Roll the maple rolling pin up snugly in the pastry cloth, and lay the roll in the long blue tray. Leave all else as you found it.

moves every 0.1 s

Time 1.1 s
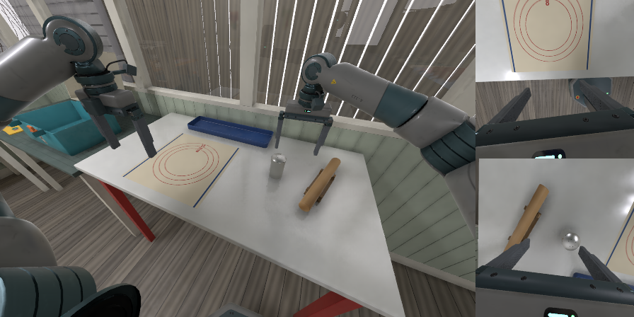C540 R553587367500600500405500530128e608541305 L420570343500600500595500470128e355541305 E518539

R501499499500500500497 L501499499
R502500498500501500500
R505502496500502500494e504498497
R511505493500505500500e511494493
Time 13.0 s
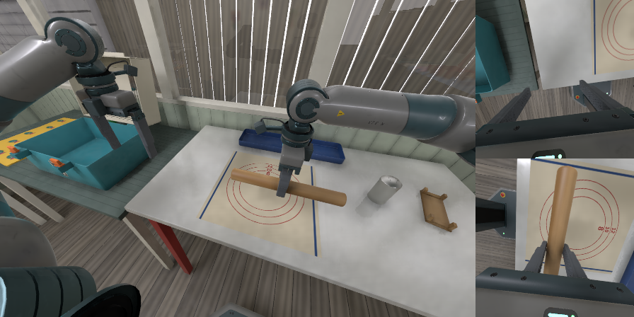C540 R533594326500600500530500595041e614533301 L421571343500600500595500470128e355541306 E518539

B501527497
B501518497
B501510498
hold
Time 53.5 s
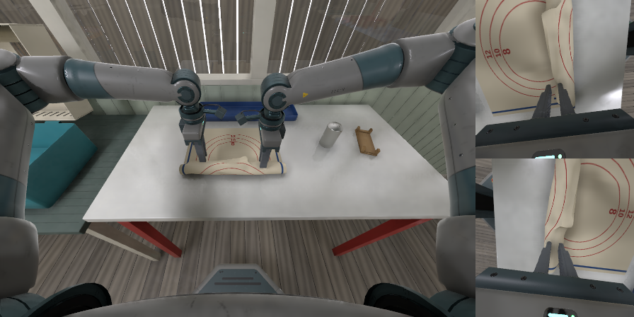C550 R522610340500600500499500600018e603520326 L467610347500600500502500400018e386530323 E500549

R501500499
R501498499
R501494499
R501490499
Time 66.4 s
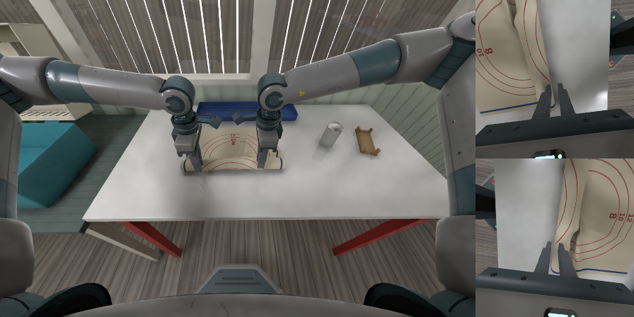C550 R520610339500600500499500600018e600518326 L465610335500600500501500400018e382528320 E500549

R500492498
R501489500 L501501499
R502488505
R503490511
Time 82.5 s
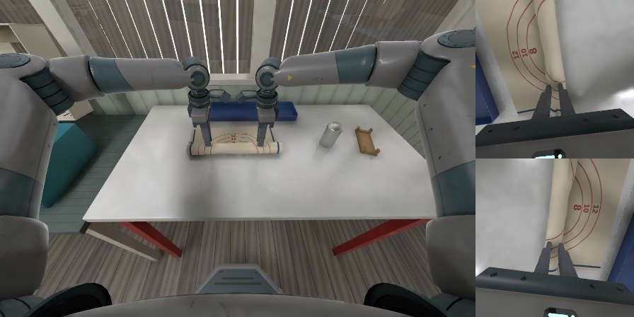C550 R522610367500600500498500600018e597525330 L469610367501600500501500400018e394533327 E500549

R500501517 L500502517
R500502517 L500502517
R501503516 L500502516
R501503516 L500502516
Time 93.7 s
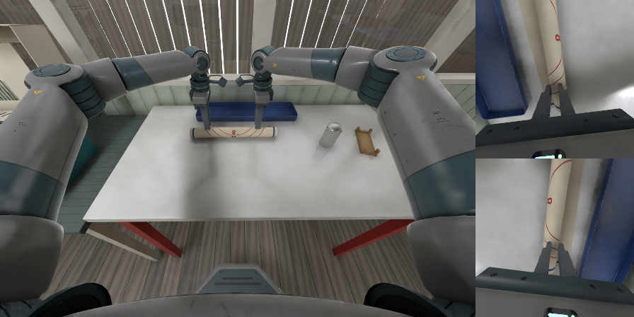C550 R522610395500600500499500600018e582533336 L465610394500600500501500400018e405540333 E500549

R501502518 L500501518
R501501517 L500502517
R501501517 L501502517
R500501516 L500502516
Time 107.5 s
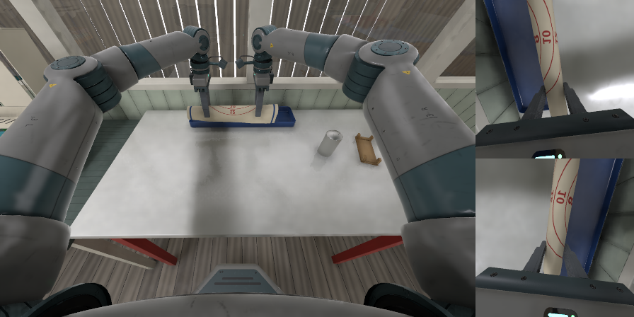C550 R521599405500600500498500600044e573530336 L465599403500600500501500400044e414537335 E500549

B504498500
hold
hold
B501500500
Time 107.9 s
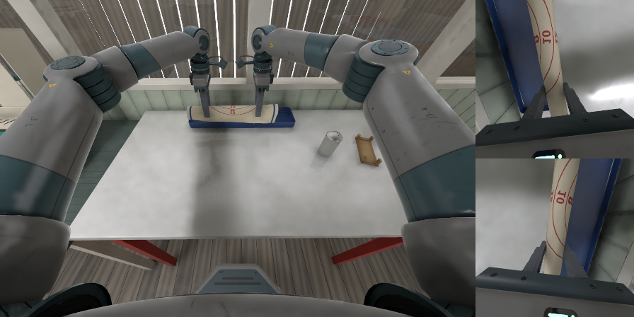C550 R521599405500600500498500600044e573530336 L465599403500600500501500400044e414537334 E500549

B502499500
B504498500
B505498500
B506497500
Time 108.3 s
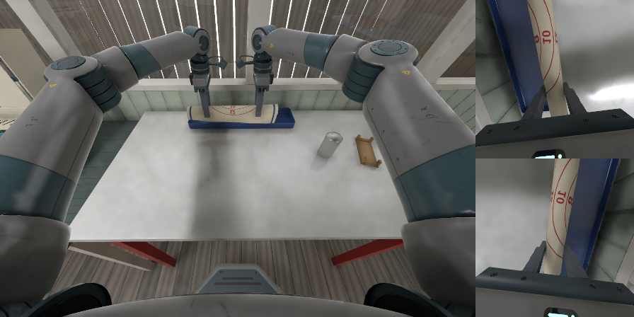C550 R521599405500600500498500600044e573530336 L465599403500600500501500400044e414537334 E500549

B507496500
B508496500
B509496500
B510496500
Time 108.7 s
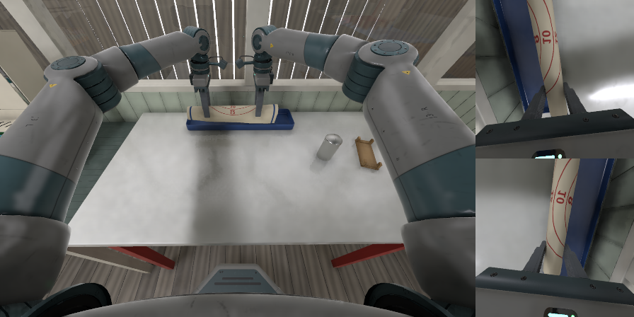C550 R521599405500600500498500600044e573530336 L465599403500600500501500400044e414537334 E500549

B510495500
B510495500
B509496500
B509496500
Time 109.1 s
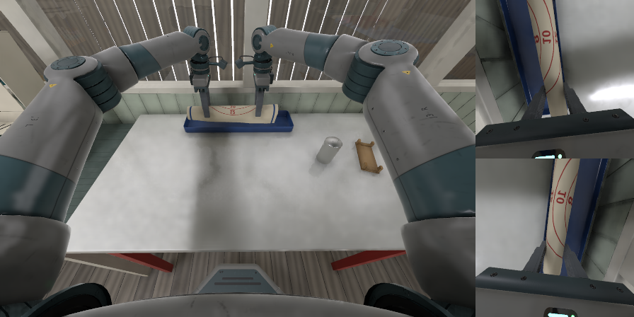C550 R521599405500600500498500600044e572530336 L465599403500600500501500400044e414537334 E500549

B508496499
B507496500
B506497500
B505498500
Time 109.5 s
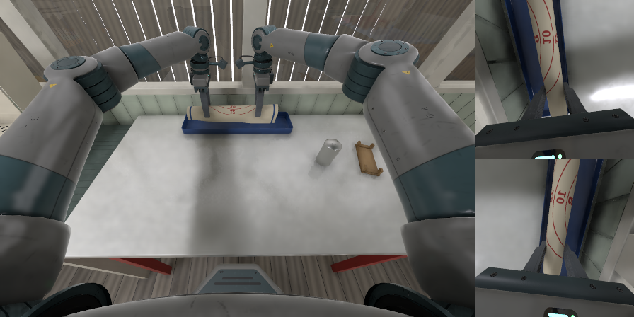C550 R521599405500600500498500600044e573530336 L465599403500600500501500400044e414537334 E500549

hold
B501500500
B501499500
B502499500
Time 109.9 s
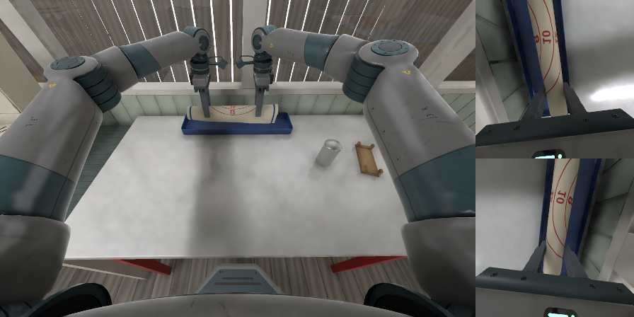C550 R521599405500600500498500600044e573530336 L465599403500600500501500400044e415537335 E500549

B504498500
B506497500
B508496500
B508496500
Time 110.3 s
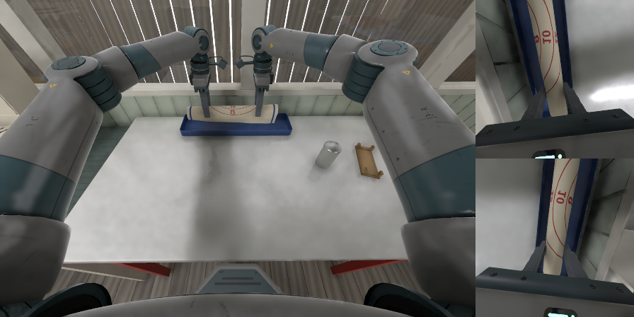C550 R521599405500600500498500600044e573530336 L465599403500600500501500400044e415537335 E500549

B509496500
B509496500
B509496500
B508496500
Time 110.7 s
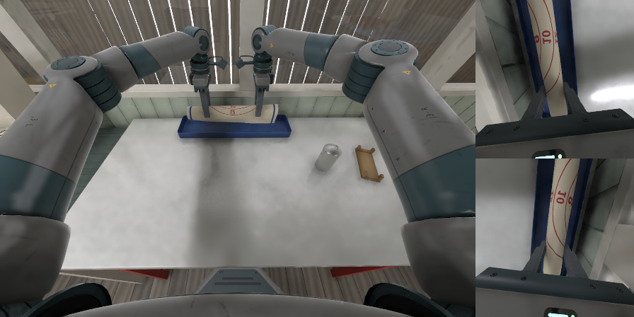C550 R521599405500600500498500600044e573530336 L465599403500600500501500400044e414537334 E500549

B507497500
B505498500
B503498500
hold
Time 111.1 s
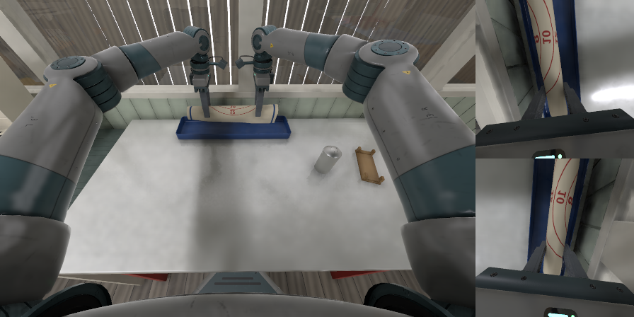C550 R521599405500600500498500600044e573530336 L465599403500600500501500400044e415537334 E500549

hold
hold
hold
R500499499500500500500 L500499499
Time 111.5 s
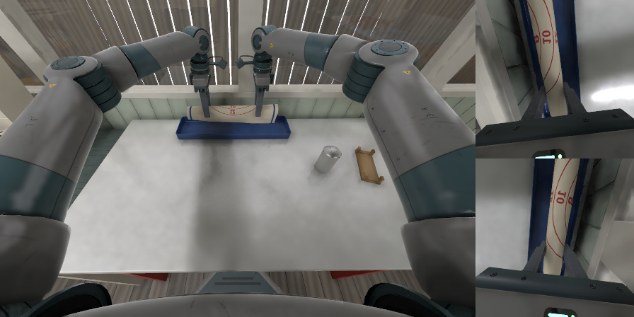C550 R521599405500600500498500600044e573530336 L465599403500600500501500400044e415537335 E500549

R500500499 L500500499
R500501499 L500501499
R500504499 L500504499
R500507500 L500506500
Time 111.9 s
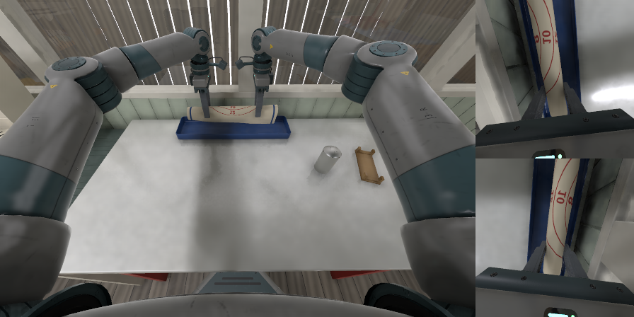C550 R521600405500600500498500600044e573531336 L465600404500600500501500400044e415537335 E500549

R500509501 L500509500501500500500
R500510502 L500510501
R501511501 L500511501
R501512499 L500510501
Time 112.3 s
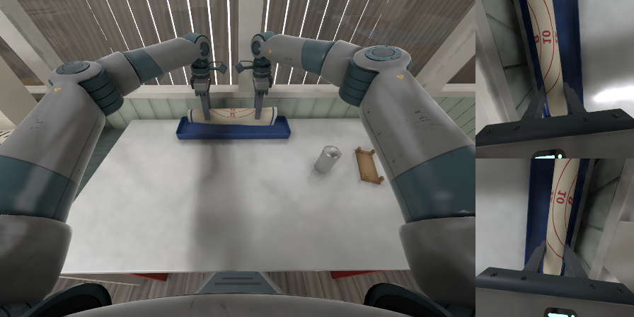C550 R521604406500600500498500600044e572533337 L465604404500600500502500400044e415539335 E500549

R501512497 L500510499
R501512496 L500509496
R502511495 L500509494
R502510493 L500509492
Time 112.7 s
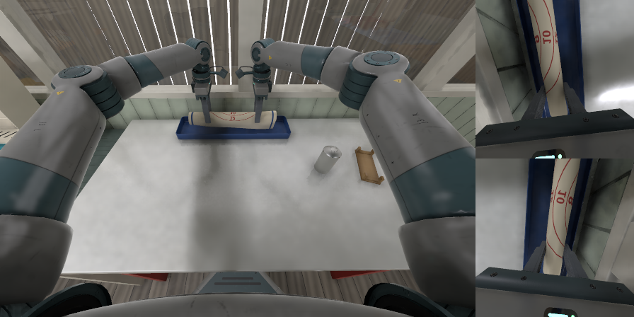C550 R521608405500600500498500600044e573535337 L465607404500600500502500400044e414541335 E500549

R501508492 L500510492
R501507492 L500510492
R500507492 L499509492
R500507492 L499507491
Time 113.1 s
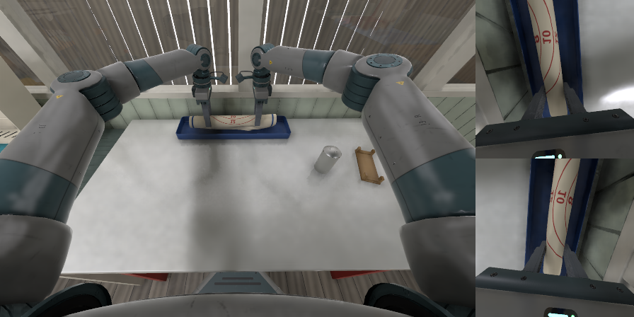C550 R521611403500600500498500600044e575536337 L465611401500600500502500400044e412543334 E500549

R500507490 L499507490
R501507490 L500507490
R501507490 L500507491
R501506491 L500506491
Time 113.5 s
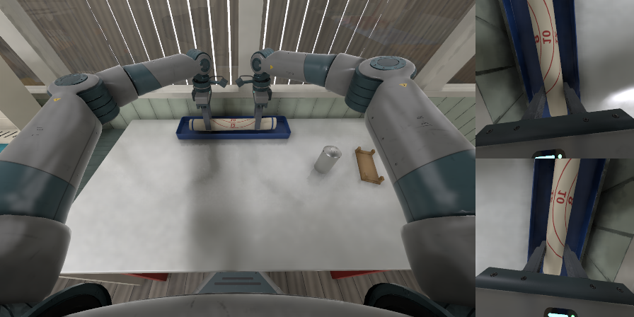C550 R521613401500600500498500600044e578537336 L465613399500600500502500400044e409545334 E500549

R500505492 L500505492
R500504493 L500503493
R500503494 L500502494
R500502495 L501502495
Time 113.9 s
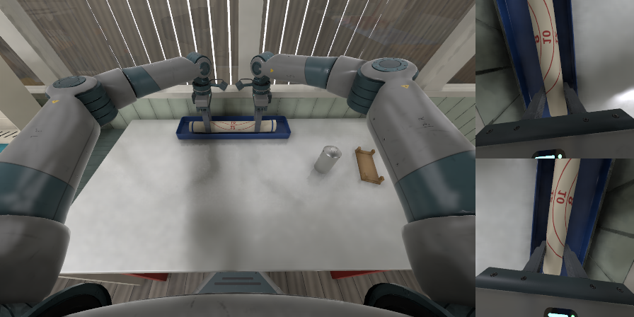C550 R521615399500600500498500600044e579538336 L465615397500600500502500400044e408546333 E500549

R501501495 L501501496
R501501496 L501501496
hold
hold
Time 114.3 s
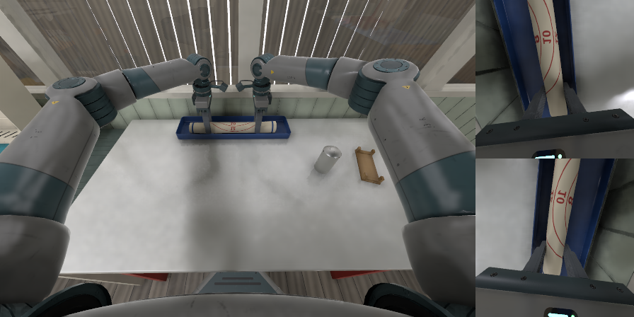C550 R521616398500600500498500600044e580538336 L466616396500600500502500400044e407547333 E500549

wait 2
L500499498
R501499498 L500500498
R501501498 L500501498e503500501
R501502498 L500502499
R501503498 L500502499
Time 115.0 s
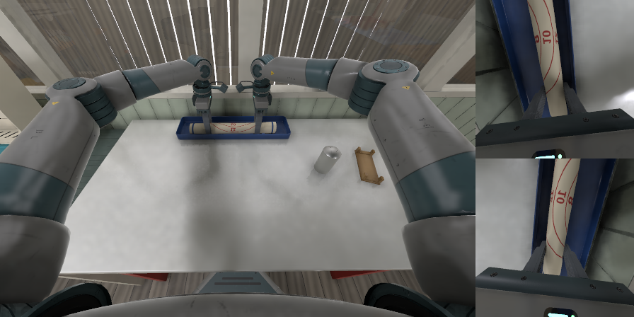C550 R521617397500600500498500600044e580539336 L466617396500600500502500400044e407547333 E500549

R500503498 L500503499
R500502498 L500502498
R500502498 L500502498
hold
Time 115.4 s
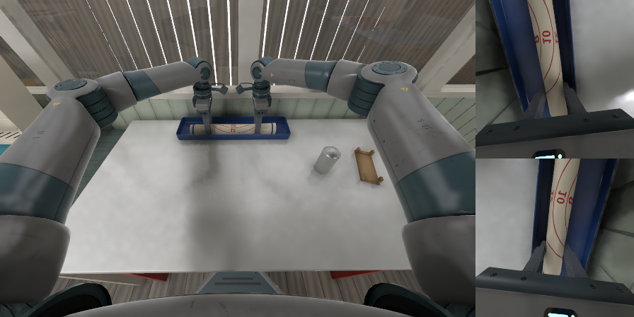C550 R521619397500600500498500600044e580539336 L466618396500600500501500400044e407548333 E500549

R500499499 L500499499
hold
hold
hold
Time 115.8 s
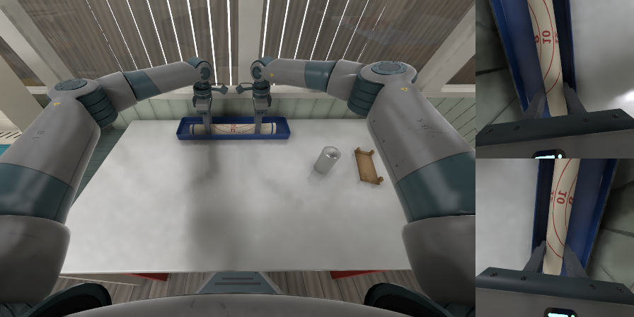C550 R521618398500600500498500600044e580539336 L466618396500600500502500400044e407548333 E500549

hold
hold
R500499499500500500514 L500499499500500500514
R500499499500500500503 L500499499500500500503
hold
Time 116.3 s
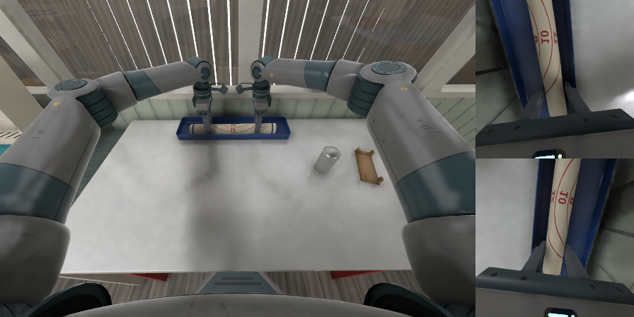C550 R521619398500600500498500600046e580539336 L465618396500600500502500400053e407548333 E500549

hold
R501498498500500500511 L501498499500500500511
hold
R501498499
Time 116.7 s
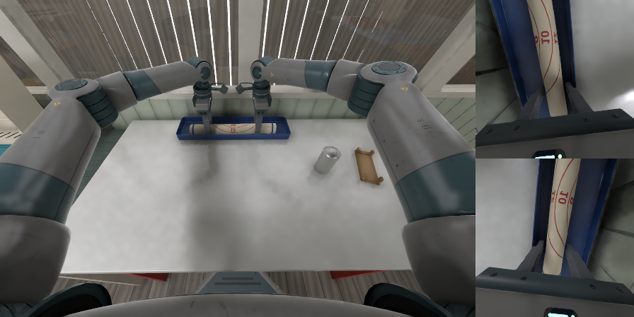C550 R522618397500600500498500600058e580539336 L466618396500600500502500400058e407548333 E500549

L500498499
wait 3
R500498499 L500498498
R501496499 L500496498
R501492499 L500492498
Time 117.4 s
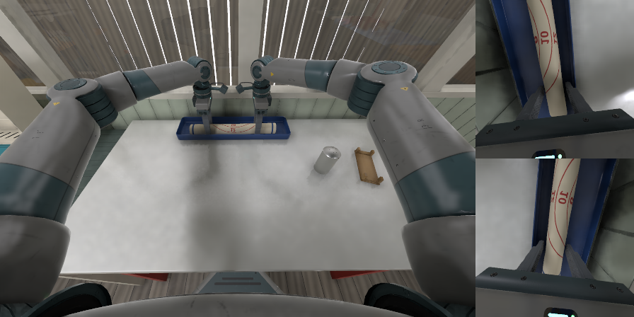C550 R522618398500600500498500600058e580539336 L466618396500600500502500400058e407547333 E500549

R501488499 L500488498
R500483498 L500482499
R500479498 L500478499
R499477498 L500476500
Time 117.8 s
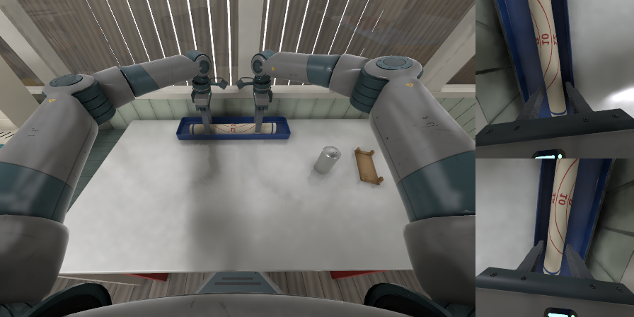C550 R522614397500600500498500600058e581537336 L465613396500600500502500400058e407545333 E500549

R500477499 L501476499
R500479499 L501479499
R500482499 L500482498
R500487498 L500487498
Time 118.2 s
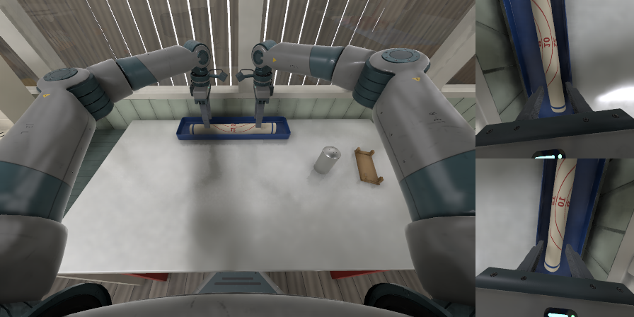C550 R522607398500600500498500600058e580533336 L466606396500600500502500400058e407542333 E500549

hold
hold
hold
R501495498 L500495498
R502489496 L499489496
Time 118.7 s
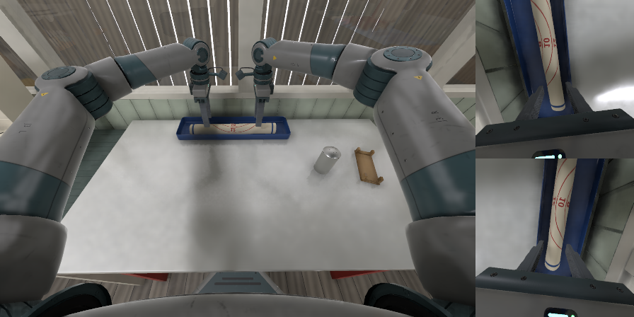C550 R522606397500600500498500600058e580533335 L465605396500600500502500400058e407541333 E500549

R502481494 L499481493
R502475491 L499474491
R501472489 L499471491e499484498
R501472486500501500504 L499472489500500500504
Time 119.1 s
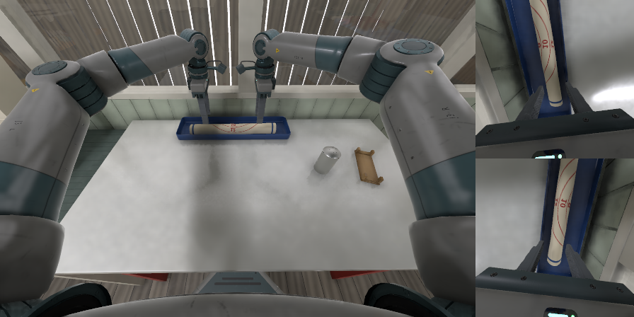C550 R522600396500600500498500600058e582529334 L465599394500600500502500400058e406537332 E500549

R502475483 L497476485
R504477480500500500511 L495480481500500500510
R507480474 L492482475
R509481469500500500513 L489482469500500500514
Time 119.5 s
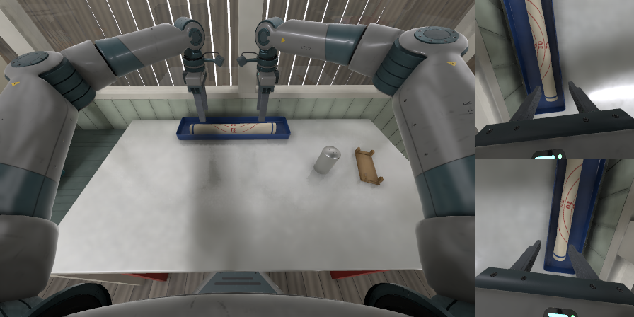C550 R523592390500600500498500600072e587524332 L464591389500600500501500400072e402533330 E500549

R513482463 L487481462
R514483459499500500515 L487481457500500500515e471491485
R516483456e531487485 L486483454
R517484455499500500514 L485484453499500500513
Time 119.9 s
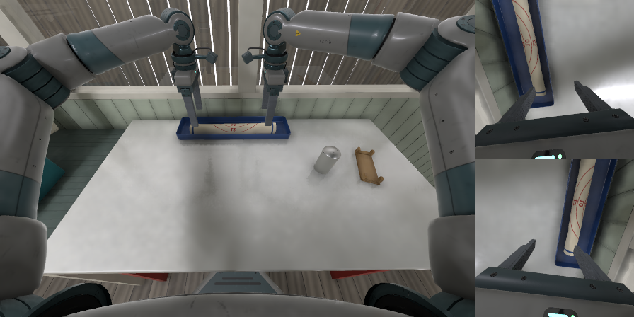C550 R527587380500600501499499600100e597520328 L460586378500600501502501400101e392530325 E500549

R517486456 L485485455
R516488457499500500510 L486487456499500500511
R514490460 L487489462
R512491465499500500504 L489491467499501500503
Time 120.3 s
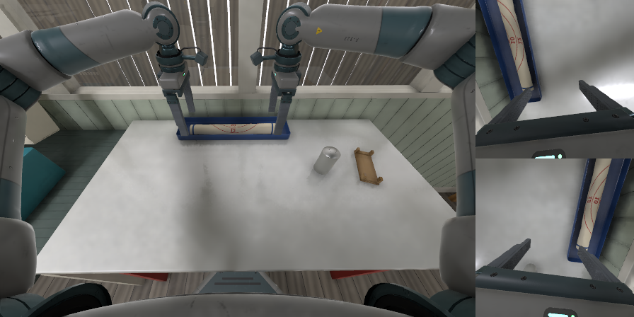C550 R532583365500600501498499600124e607517323 L455582363500600501502501400125e382528320 E500549

R509493473 L491493474
R507496481 L494495481
L496497488499500500500
hold
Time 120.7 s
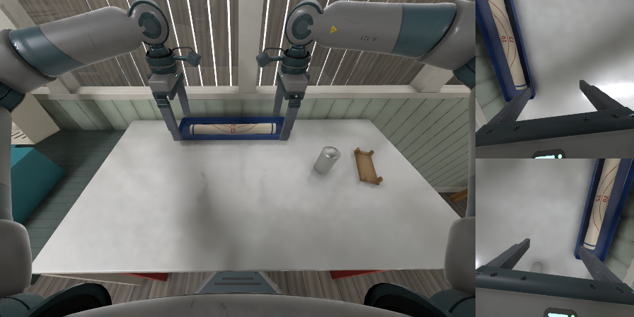C550 R535581358500600500499500600128e611516320 L453580356500600501501501400128e378528317 E500549

hold
L500499498
hold
hold
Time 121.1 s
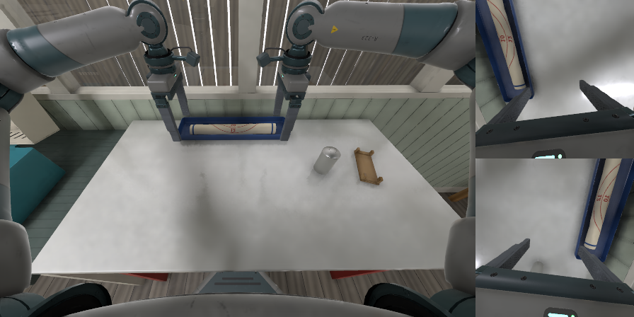C550 R535581357500600500499500600128e611516320 L452580356500600500501500400128e378528317 E500549

hold
hold
hold
hold
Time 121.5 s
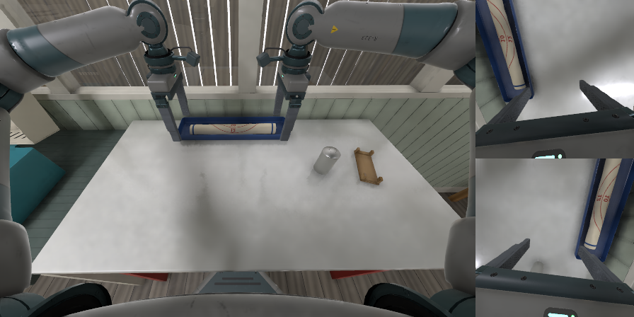C550 R535581357500600500499500600128e611516320 L452580356500600500501500400128e378528317 E500549

done
